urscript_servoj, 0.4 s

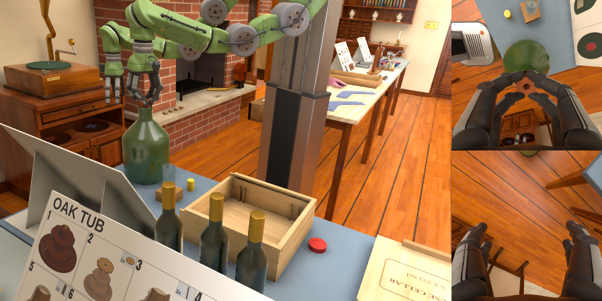R joints 28 39 -19 84 132 132 47, 525 -435 936, 0 1 -100, 56 83 1, 126, tips 18 -74 147, 18 74 147, -18 74 147, -18 -74 147. L joints -25 40 15 53 128 137 -29, 596 -42 1029, 1 0 -100, 100 -4 1, 2, tips 22 6 144, 18 -12 145, -18 -9 144, -18 10 144. Torso joints 834. Base. Camera 1094 922 1336, -61 -69 -40, -76 64 6
servoj([0.4922, 0.6847, -0.3263, 1.4688, 2.3033, 2.3054, 0.8269]) # right
rq_move(0) # right
set_thumb([0.018, -0.074, 0.147]) # right
set_index([0.018, 0.074, 0.147]) # right
set_middle([-0.018, 0.074, 0.147]) # right
set_ring([-0.018, -0.074, 0.147]) # right
servoj([-0.4316, 0.6909, 0.2612, 0.9282, 2.2418, 2.3890, -0.5111]) # left
rq_move(251) # left
set_thumb([0.022, 0.006, 0.144]) # left
set_index([0.018, -0.012, 0.145]) # left
set_middle([-0.018, -0.009, 0.144]) # left
set_ring([-0.018, 0.010, 0.144]) # left
set_torso([0.834])
set_base([0.000, 0.000, 0.0000])

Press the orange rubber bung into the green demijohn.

servoj([0.4922, 0.6866, -0.3263, 1.4668, 2.3027, 2.3062, 0.8262]) # right
servoj([-0.4321, 0.6903, 0.2531, 0.9248, 2.2504, 2.3789, -0.5032]) # left
rq_move(255) # left
set_thumb([0.018, -0.015, 0.131]) # left
set_index([0.018, 0.023, 0.123]) # left
set_middle([-0.018, 0.022, 0.124]) # left
set_ring([-0.018, -0.023, 0.124]) # left
